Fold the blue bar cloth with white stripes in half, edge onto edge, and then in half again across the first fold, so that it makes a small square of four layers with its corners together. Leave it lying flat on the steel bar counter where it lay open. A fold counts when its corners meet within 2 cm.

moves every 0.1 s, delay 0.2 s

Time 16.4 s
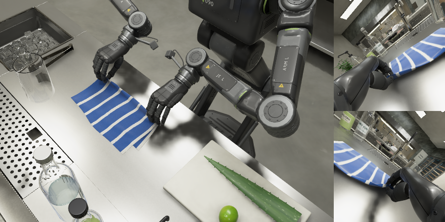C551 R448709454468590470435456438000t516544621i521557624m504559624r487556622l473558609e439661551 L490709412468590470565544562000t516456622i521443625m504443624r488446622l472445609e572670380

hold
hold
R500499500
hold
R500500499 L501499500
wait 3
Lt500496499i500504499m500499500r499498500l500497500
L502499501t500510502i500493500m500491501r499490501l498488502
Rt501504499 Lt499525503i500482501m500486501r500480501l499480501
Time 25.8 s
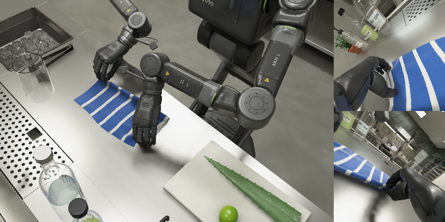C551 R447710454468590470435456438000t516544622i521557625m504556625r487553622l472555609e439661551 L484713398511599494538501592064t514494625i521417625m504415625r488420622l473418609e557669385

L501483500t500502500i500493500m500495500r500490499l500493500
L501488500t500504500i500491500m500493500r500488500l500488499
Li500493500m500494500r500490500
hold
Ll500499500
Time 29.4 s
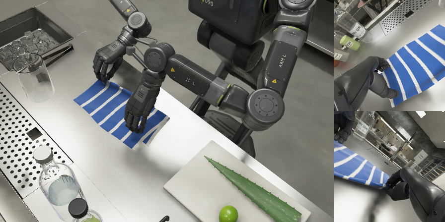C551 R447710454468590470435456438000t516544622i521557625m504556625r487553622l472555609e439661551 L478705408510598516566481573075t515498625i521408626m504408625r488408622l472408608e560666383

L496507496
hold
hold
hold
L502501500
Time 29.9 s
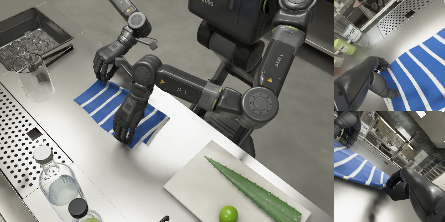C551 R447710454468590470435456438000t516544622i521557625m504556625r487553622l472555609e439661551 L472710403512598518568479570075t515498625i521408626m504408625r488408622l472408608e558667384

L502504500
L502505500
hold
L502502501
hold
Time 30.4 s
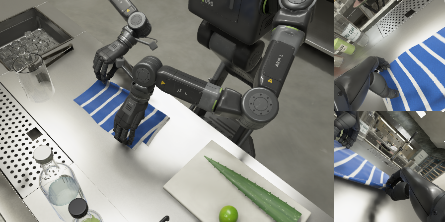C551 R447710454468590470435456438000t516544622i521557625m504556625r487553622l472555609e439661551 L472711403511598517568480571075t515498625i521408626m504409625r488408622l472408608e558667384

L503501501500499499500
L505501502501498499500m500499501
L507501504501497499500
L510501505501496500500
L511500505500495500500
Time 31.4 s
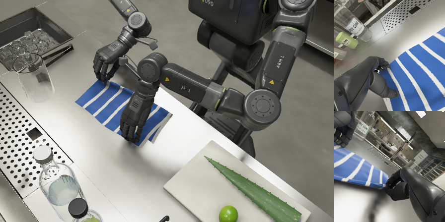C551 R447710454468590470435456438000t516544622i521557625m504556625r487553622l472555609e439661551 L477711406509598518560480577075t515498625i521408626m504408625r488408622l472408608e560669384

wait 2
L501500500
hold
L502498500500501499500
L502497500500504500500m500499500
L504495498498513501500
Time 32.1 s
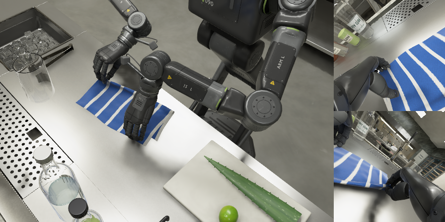C551 R447710454468590470435456438000t516544622i521557625m504556625r487553622l472555609e439661551 L478711407509598518558480579075t515498625i521408626m504408626r488408622l472408608e560670384

L506494495496523503500
L507493493493533505500
L507495491492538505500m500501500
L505497491492540505500e528489487
L502501491492539505500e524490490
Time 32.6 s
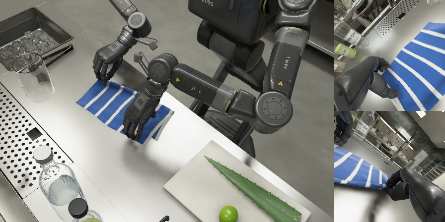C551 R447710454468590470435456438000t516544622i521557625m504556625r487553622l472555609e439661551 L480709404510599508582487556076t515498625i521408626m504407626r488408622l472408608e566668381

L500504492493536505500e521492492
L500506492494532505500
L501505493496523503500
L501503495497515502500
L501501498
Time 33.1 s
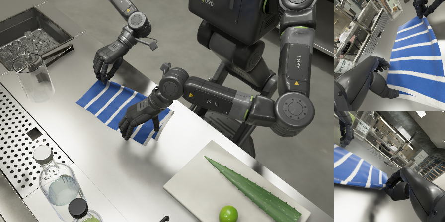C551 R447710454468590470435456438000t516544622i521557625m504556625r487553622l472555609e439661551 L480710399502600492600498501075t515498625i521408626m504408626r488408622l472408608e577664376

hold
L501500500500500501500
hold
hold
hold
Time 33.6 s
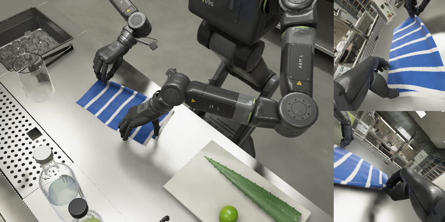C551 R447710454468590470435456438000t516544622i521557625m504556625r487553622l472555609e439661551 L480711398500600490600499492075t515498625i521408626m504408626r488408622l472408608e579663376

L502501500
L504506498500500501500
L504509498
L503508498
L502507499
hold
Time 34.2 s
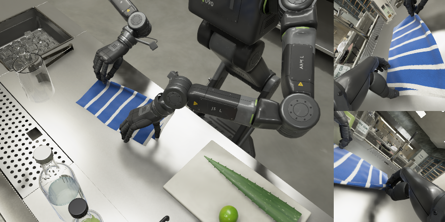C551 R447710454468590470435456438000t516544622i521557625m504556625r487553622l472555609e439661551 L481713398498599490600501492075t515498625i521408625m504408626r488408622l472408608e580665376

L502505500
Lt501500499i501501500
hold
hold
L501505499500502499500
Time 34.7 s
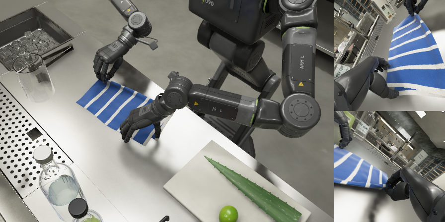C551 R447710454468590470435456438000t516544622i521557625m504556625r487553622l472555609e439661551 L481713398498599490600501492076t515498624i521408625m504408626r488408622l472408608e581665376

L500505498500506499500
L499504497500509499500i501502500
L498504496500510499500
L498504496500510499500
L498504497500511499500t498499501
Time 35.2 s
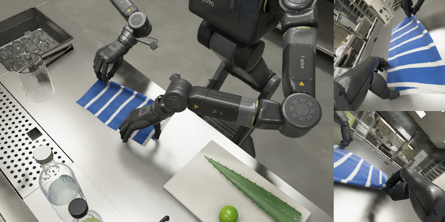C551 R447710454468590470435456438000t516544622i521557625m504556625r487553622l472555609e439661551 L480713397497599490598502482076t516499624i521409625m504408626r488408622l472408608e581664376

L498505497500511499500
L498504497500512499500t498498501
L498504496500512499500i500499501
L498504497500513499500
L498504497500513499500
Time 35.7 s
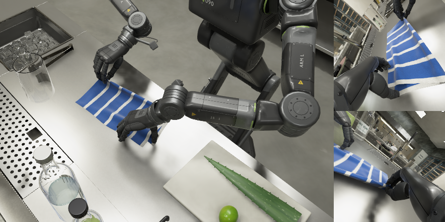C551 R447709454468590470435456438000t516544622i521557625m504556625r487553622l472555609e439661551 L479713395495599491594501467075t515499625i521409625m504408626r488408622l472408608e579663375

L498504497500512499500
L499504498500509500500
L500504499
Lt499499499
L501504499500501499500
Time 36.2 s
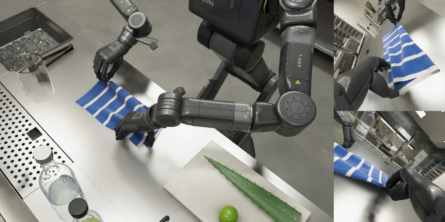C551 R447710454468590470435456438000t516544622i521557625m504556625r487553622l472555609e439661551 L477713394494599492587502451075t515498625i521408626m504408626r488408622l472408608e577663376

Li500500499
L501504500t499500500
Lt499501500
Lt500501500i500501500
L502504500500500500500
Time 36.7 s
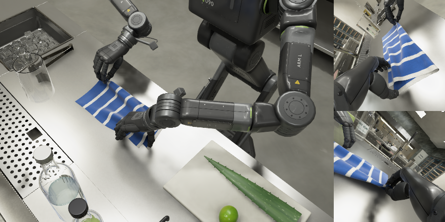C551 R447710454468590470435456438000t516544622i521557625m504556625r487553622l472555609e439661551 L477713394494600492586501450074t514497624i521408625m504408626r488408622l472408608e576663376

L502504500501500501500
hold
L502505499i500501501
Lt501501501i500500501
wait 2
Lt501502500
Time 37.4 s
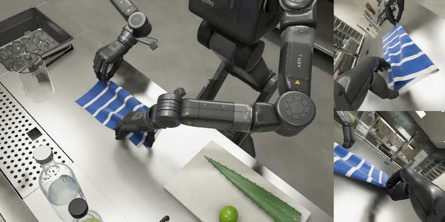C551 R447710454468590470435456438000t516544622i521557625m504556625r487553622l472555609e439661551 L477713394493600493586502450074t514497624i521408626m504408626r488408622l472408608e577663376

hold
Lt502502500
Li500500499
Rt500506498i499495498m500500499r500502500l500502500
R501499500t500494501i500504500m500508501r500509501l499508501
R502499501t499480502i500514500m500514501r500517500l498516501 Lt502503500
Rt500476502i500517500m500516501r500519500l500516500
R503499502t500493501i500501500m501500500r500502499l501503499
R504498503t500497500i500500501m500500499r500501500l502502499
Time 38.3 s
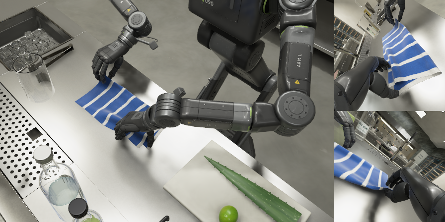C551 R447709454468590470435456438019t515532624i521566625m504566625r487566622l471567610e439661551 L477713394494600492586502450075t515498625i521408625m504408626r488408622l472408608e576663376

R506496504t500495500i500504500m500505500r500505500l501507500
R508493506t500487500i500513500m500513500r500511500l500514500 Lt502503499
R509487507502500498500t500483500i500516499m500516500r500515500l500516500
R509479507506500494500t500484500i500515500m500515500r500514500l500514499
R513477501509497492500t500490500m500509500r500510500 Li500500501
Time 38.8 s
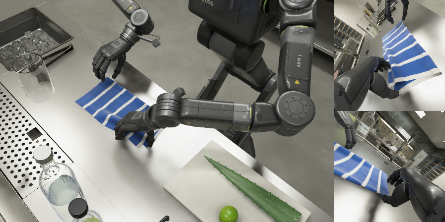C551 R450707457469590470434457438051t515514625i521580626m504580625r487579622l472584610e439661552 L477713394494600492586502450075t515498624i521408625m504408626r488408622l472408608e576663376

R522480492510492494500
R532488480510487496500e492492467
R539494470509485497500e494497451 L502505500
R543499463509485497500e496501442 Lt502502501
R544502461509485497500e501504439
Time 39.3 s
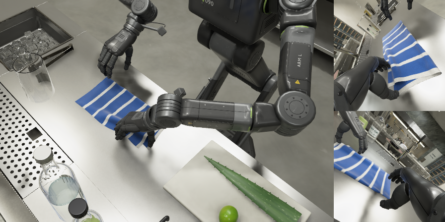C551 R460700454479596480439472426070t515504625i521589626m504589625r487589622l472592608e437656547 L477713394493599493586502450076t515499624i521408626m504408626r488408622l472408608e577663376

R543505460509485497500e505504440
R542508460508486497500e509503443
R539510461508486498500
R534512463508485498500
R528514467508485497500
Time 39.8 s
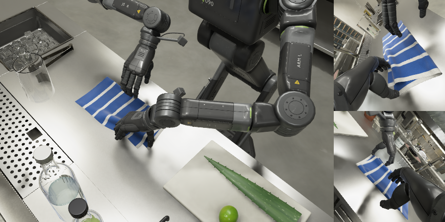C551 R480703435488599491458486410070t515504625i521589626m504589625r487589622l472592608e437657518 L477713394494600492586502450076t515499625i521408626m504408626r488408622l472408608e576663376

R520513472508485497500 Li501501499
R514512478507487497500
R508510485506489498500e504495487
R505507491504492498500 Li500499500
hold
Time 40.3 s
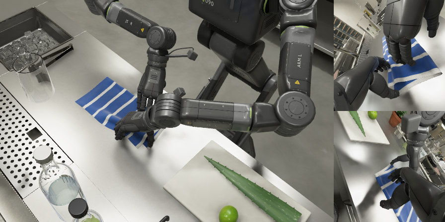C551 R491709421493600502480501402070t515504625i521589626m504589625r487589622l472592608e443658501 L477713394494600492586502450075t515498625i522409625m504408626r488408622l472408608e576663376

Lt502502499
hold
hold
Lt501501500
R502502499500500504500 Li499500500
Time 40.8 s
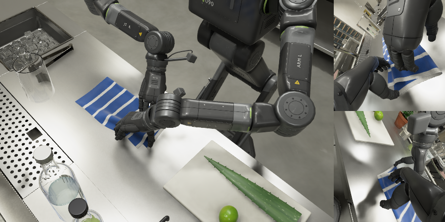C551 R492711419494600505486504401070t515504625i521589626m504589625r487589622l472592608e443657499 L477713394494600492586502450076t515499624i522408625m504408626r488408622l472408608e576663376

R504505497500500506500
R505506497501500506500 Li499501501
R503504499
R501502500
hold
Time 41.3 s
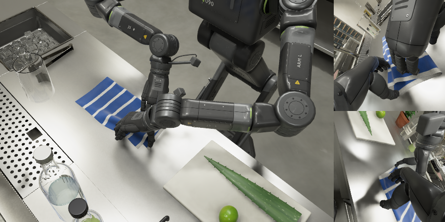C551 R493713418488599505485504401070t515504625i521589626m504589625r487589622l472592608e445657496 L477713394494600493586502450076t515498624i521408625m504408626r488408622l472408608e576663376

R500500501 L502505500500500500500t501501501
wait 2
Li501501500
R501500502
R502500503
R503499504
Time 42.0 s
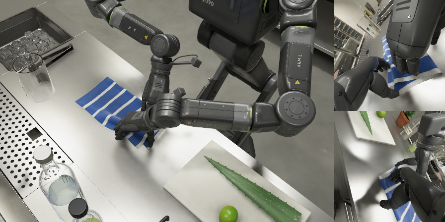C551 R493713419488599505485503401070t515504625i521589626m504589625r487589622l472592608e445657495 L477713394494599492586502450075t515498625i521408626m504408626r488408622l472408608e576663376

R503499504 Li500500499
R504500504 Lt500502499
R504500504i501499499
R504500504
R504499504
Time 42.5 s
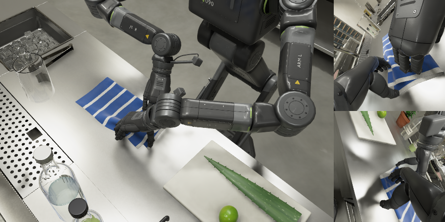C551 R494713420488599505485504401070t515504625i521590626m504589625r487589622l472592608e445658496 L477713394494599492586501450074t515498625i521409625m504408626r488408622l472408608e576663376

Li500500501
R501499502
Ri499500501
hold
hold
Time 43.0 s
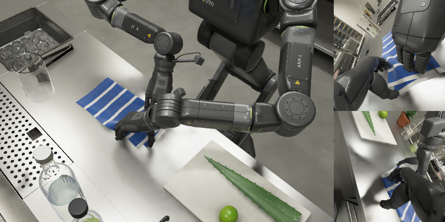C551 R495713421488599506485504401070t515504625i522589625m504589625r487589622l472592608e445658496 L477713394493599492586502450075t515498624i521408625m504408626r488408622l472408608e577663376

Lt500502501
hold
R501500501
R502500502499500499500
R503500503
R503499504
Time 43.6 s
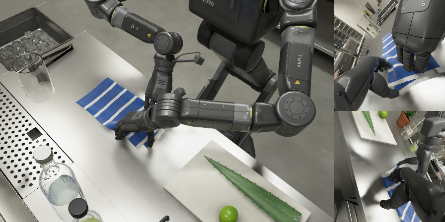C551 R495713421488599505485504401070t515504625i521589625m504589625r487589622l472592608e445658496 L477713394494599492586502450075t515498625i521408626m504408626r488408622l472408608e576663376

R503499504
R504500504i501499500 Lt500502499i500500499
R504500504
R504500504
hold
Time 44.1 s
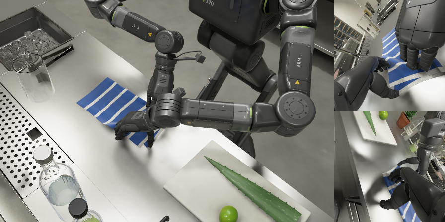C551 R497713423489599504485503401070t515504625i521590625m504589625r487589622l472592608e445659497 L477713394494599492586502450075t515498625i521408625m504408626r488408622l472408608e576663376

R501500502
Ri500499500
Li500500501
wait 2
L502505500501500502500
Ri500498500 L502504500502501503500
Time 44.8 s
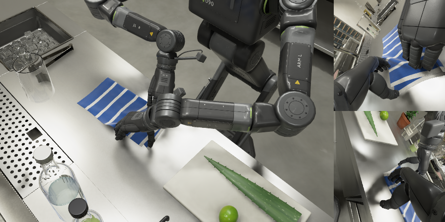C551 R498713424489599504485503401070t515504625i521590625m504589625r487589622l472592608e445659497 L477713394493599492586502450075t515498624i521408626m504408626r488408622l472408608e577663376

R501500501 L503504500502501503500t499502500
R502500502 L503504500502501503500
R503500503 L502504500502500503500
R503500504
R503500504 L502505500
